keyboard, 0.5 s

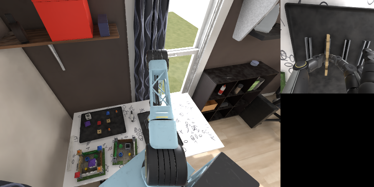R 130 1113 695, 0 100 0, 97 0 26, 2, tips 0 -15 174, 30 112 167, 0 11 176, -30 112 167. Base. Camera 1168, 0 72 69, 100 0 0

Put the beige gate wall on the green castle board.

> r15 x2 index 0 -13 7 ring 0 -6 3
